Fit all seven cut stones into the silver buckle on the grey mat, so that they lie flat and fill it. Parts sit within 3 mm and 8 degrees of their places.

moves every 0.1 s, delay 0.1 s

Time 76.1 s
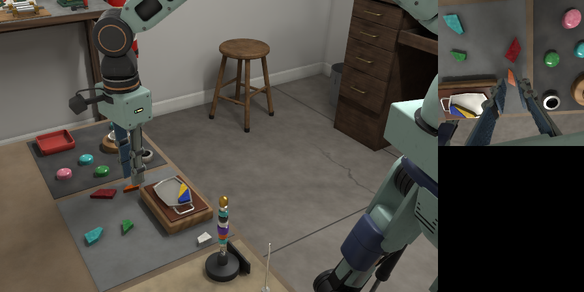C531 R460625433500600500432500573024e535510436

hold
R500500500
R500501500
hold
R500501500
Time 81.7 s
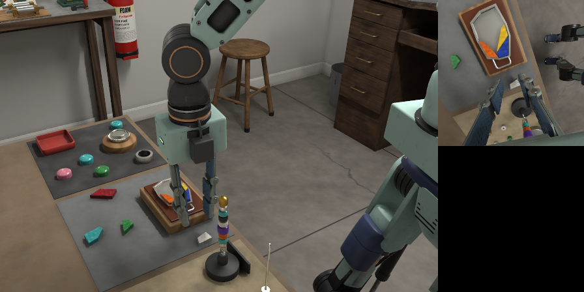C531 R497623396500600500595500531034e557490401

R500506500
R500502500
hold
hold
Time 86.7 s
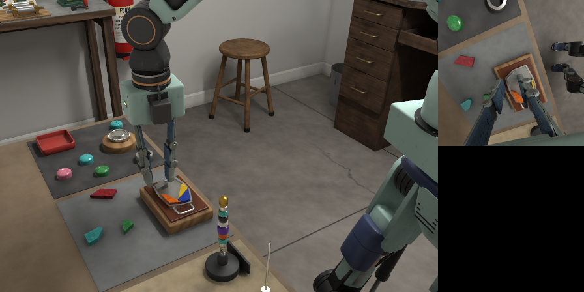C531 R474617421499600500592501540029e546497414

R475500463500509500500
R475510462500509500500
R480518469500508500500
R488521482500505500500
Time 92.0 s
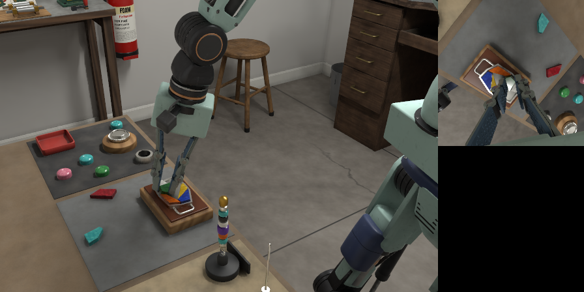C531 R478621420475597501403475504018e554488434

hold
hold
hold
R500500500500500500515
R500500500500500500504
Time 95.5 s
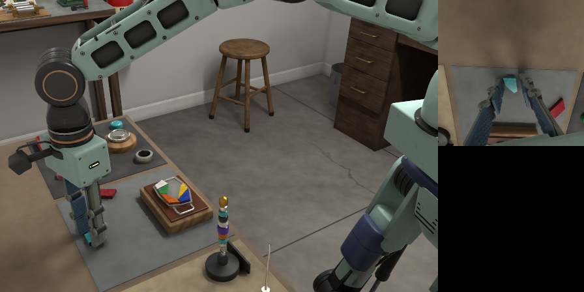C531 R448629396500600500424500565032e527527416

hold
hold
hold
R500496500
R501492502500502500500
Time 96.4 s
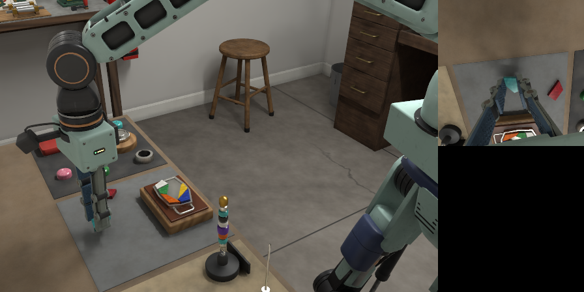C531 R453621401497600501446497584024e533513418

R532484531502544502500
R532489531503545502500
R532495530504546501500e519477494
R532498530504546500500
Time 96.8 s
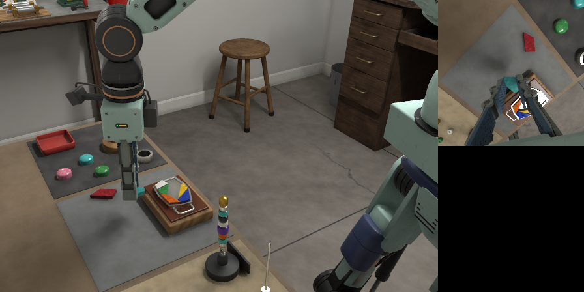C531 R466616413495600506502494600024e542501417

R529501529504543500500
R526502526504539500500
R519503519503529499500
R512503512502518499500
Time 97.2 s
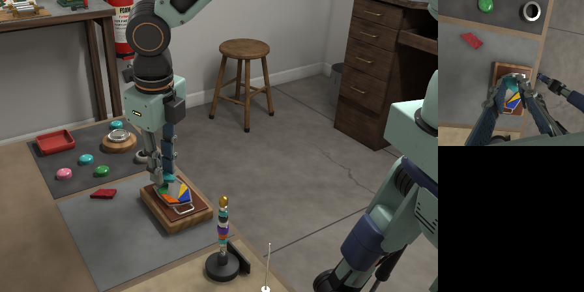C531 R478617425500599513560490580024e547495414

R505503506501508499500
hold
hold
hold
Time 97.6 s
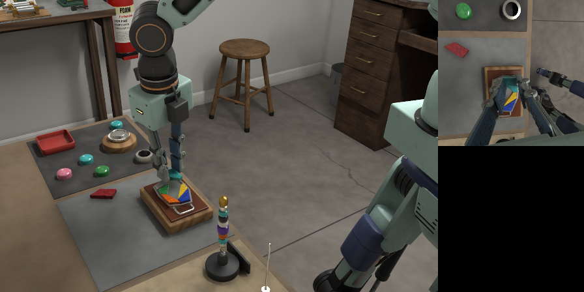C531 R480618427503599513568488572024e547495414

hold
R501503499
R501506499
R500504498
R500502497499501501500
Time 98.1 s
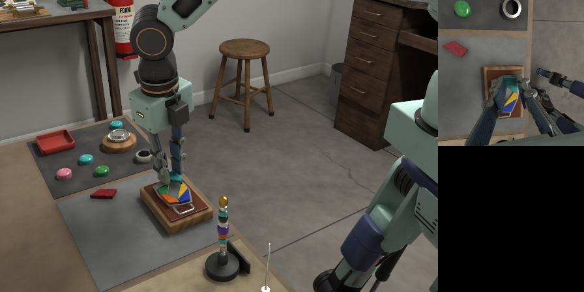C531 R480619427503599513568488572024e547496413

R502502498492500505500
R503502502485500508500
R503502505482500510500
R502502504484499509500
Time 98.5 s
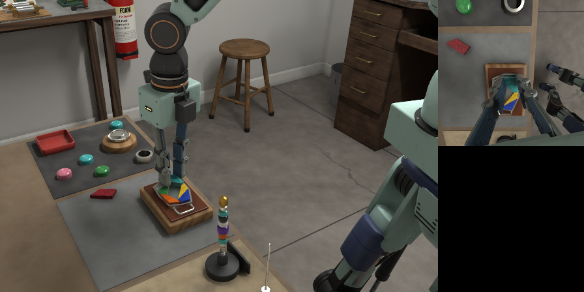C531 R481620428493600496568508573024e550491424

R501502502490499506500
R500502502
hold
hold
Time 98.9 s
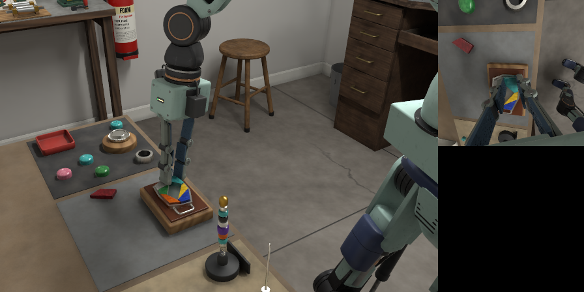C531 R481621428487598487567518572024e551490432

hold
R501500500500500500504
hold
R500500500
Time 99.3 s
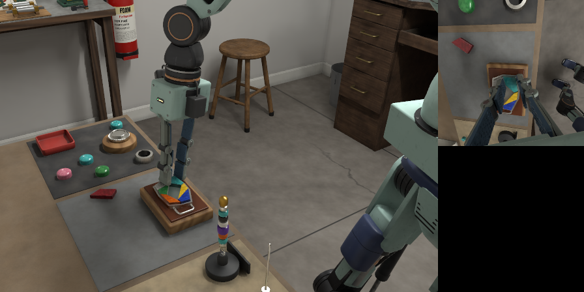C531 R481621428487598487567518572028e552490432

hold
hold
R500495500
R499490500500500500504
R492487500501495499500
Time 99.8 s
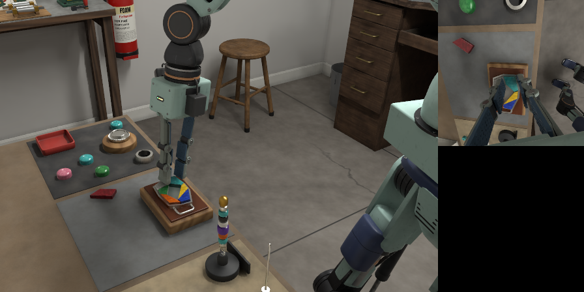C531 R481619428487598487567518572028e553489431

R482489500502488498500
R465498499505477497500
R451508497507468496500
R445517497508464496500
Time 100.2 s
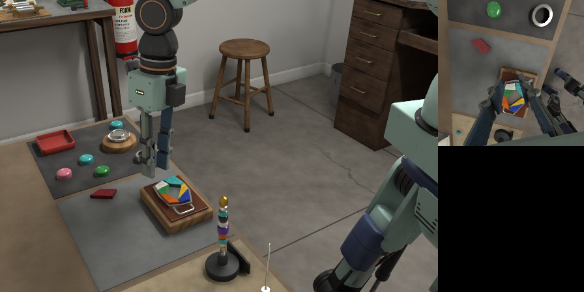C531 R467617428496600491541510591032e543499430

R448522498508465498500
R462518498506474500500
R476512498504484501500
R488505499502492502500
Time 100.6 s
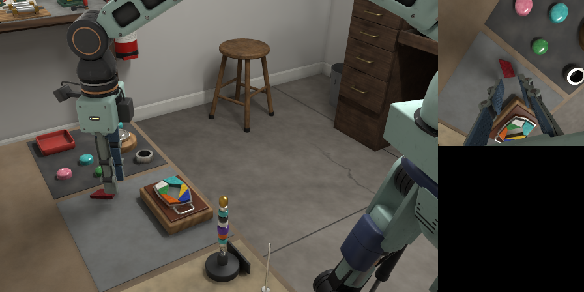C531 R450625427501600500503500600032e530519428

hold
hold
hold
R500504501
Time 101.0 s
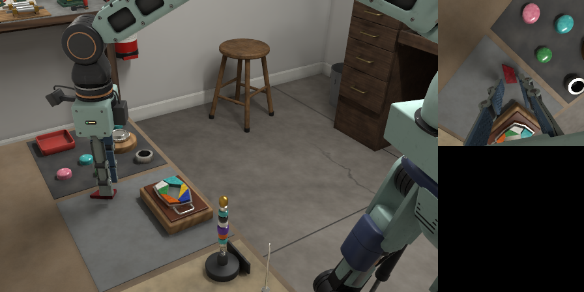C531 R449625427499600500500500600032e530519428

R500509501
R500510500
R500507500
hold
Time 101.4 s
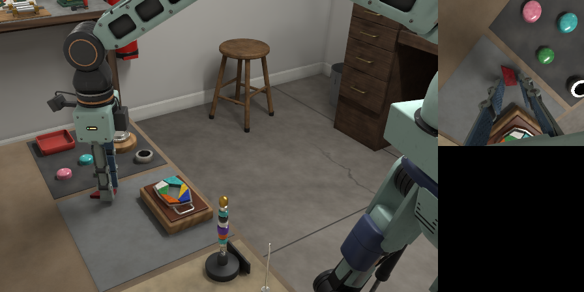C531 R449629427499600500500500600032e529521428

hold
R500500500500500500487
hold
hold
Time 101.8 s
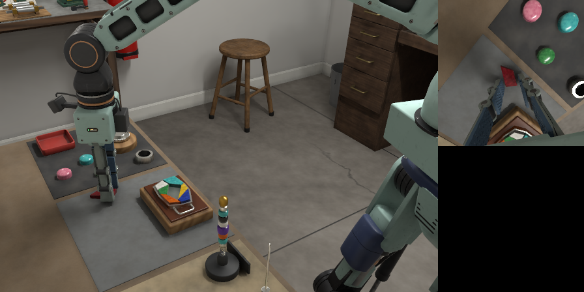C531 R449629427499600500500500600024e529521428

hold
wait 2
R500496500
R502492500500498499500
R507486499500490498500
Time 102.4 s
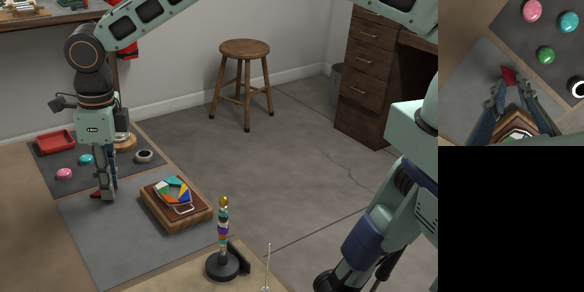C531 R449628427500600500500500600023e529520428

R513481498500481498500
R521478496501471497500
R527479495503462495500
R530483494504457494500
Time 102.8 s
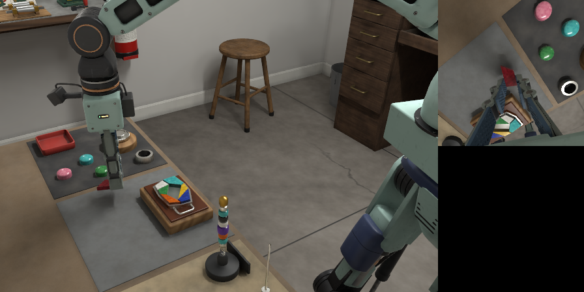C531 R456620426502600502466499594023e534510429

R531488493504455495500
R532493494505456496500
R533497494505456497500
R531499493505458498500
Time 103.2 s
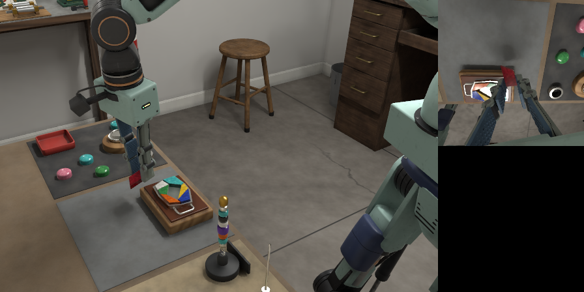C531 R470616423504599512415497552023e543499428

R529501494505462498500
R521502496504472499500
R513502498502483500500
R506501499501492499500
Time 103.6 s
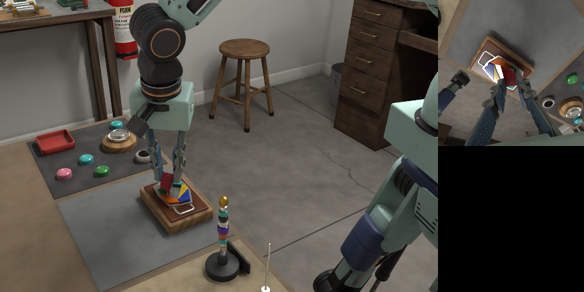C531 R480616421497598519400496508023e548493427

R502501500
hold
hold
hold
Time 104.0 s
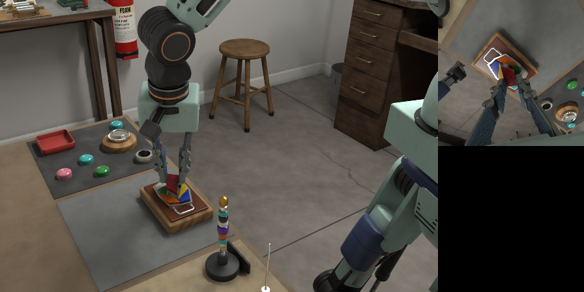C531 R482616421497598520400497501023e549492427

R500501500500501500500
R500503499
R500504499500501500500
R500504500
R500503500
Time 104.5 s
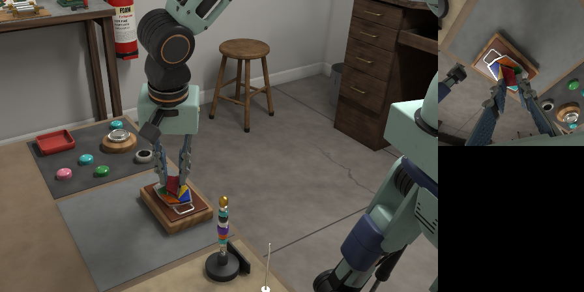C531 R482618421497598520400497502023e548493426

R501501499
R502500497
R502500497499500500500
R501502500494500499500
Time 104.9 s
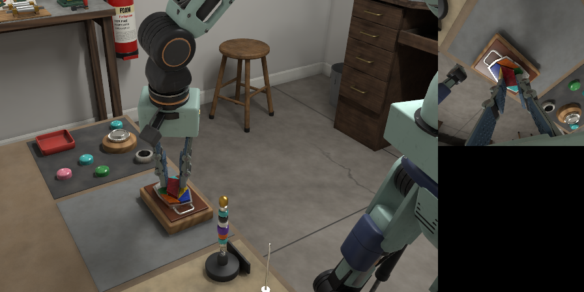C531 R482618420497598520400497502023e548493426

R500504503488500498500
R500505503486500498500
R500504503488500499500
R499503502493500499500
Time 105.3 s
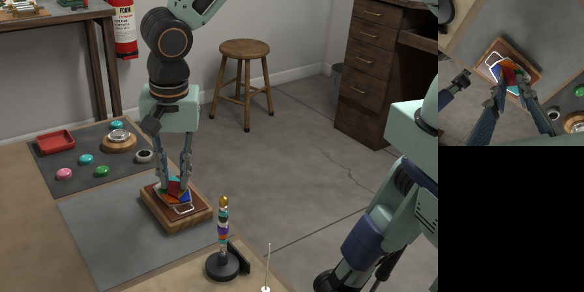C531 R482620421499600504400499502023e548494437

R499502502
R499501501
hold
hold
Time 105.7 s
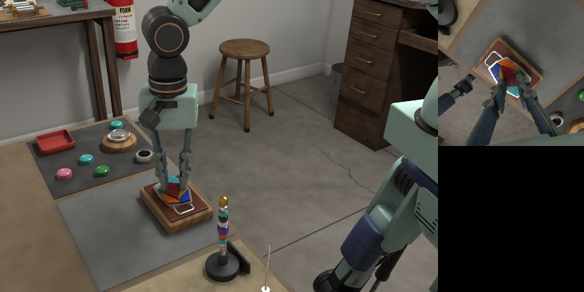C531 R482621422500600500400500502023e548495439

R500500500500500500514
R500500500500500500504
hold
hold
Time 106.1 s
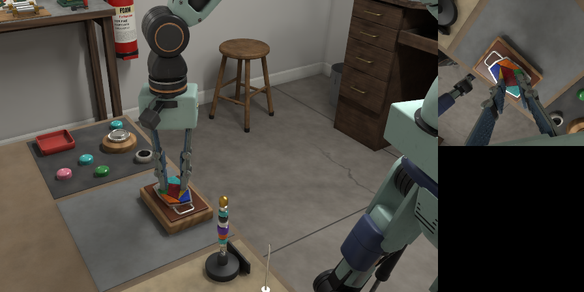C531 R482621422500600500400500502027e548495439

R500499500
R500495500
R500490500500500500540
R500482500500500500540
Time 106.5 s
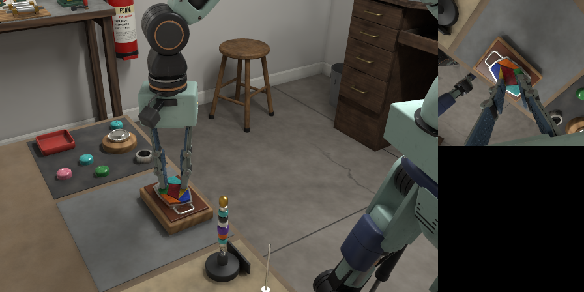C531 R482618422500600500400500502029e549493439

R500475500500500500540
R500471500500500500540
R500472500500500500540
R499479500500500500540
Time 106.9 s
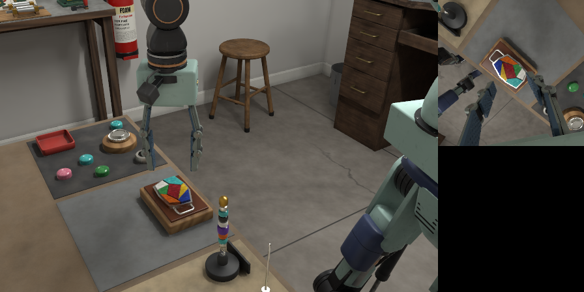C531 R482608422499600500400499503074e553490438

R499487500500500500540
R500494500500500500540
R500498500500500500529
hold
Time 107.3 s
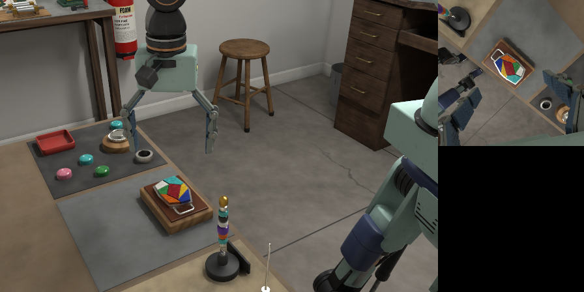C531 R482603422499600500400499502136e556487438

hold
hold
hold
hold
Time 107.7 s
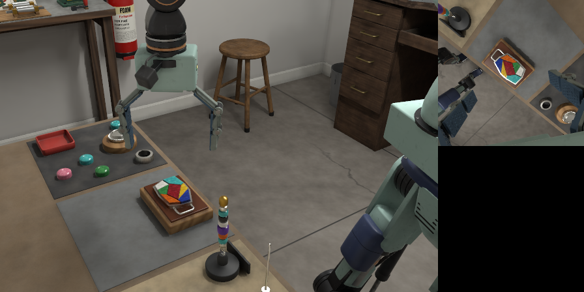C531 R482603422499600500400499502138e556487438

hold
hold
hold
hold
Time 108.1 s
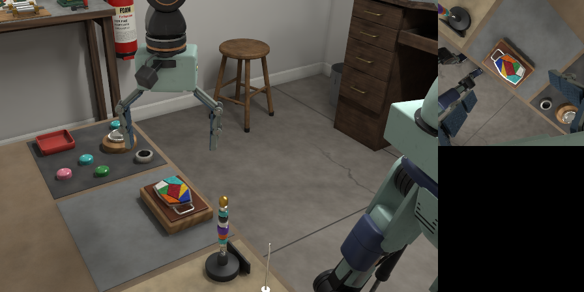C531 R482603422499600500400499502138e556487438

done
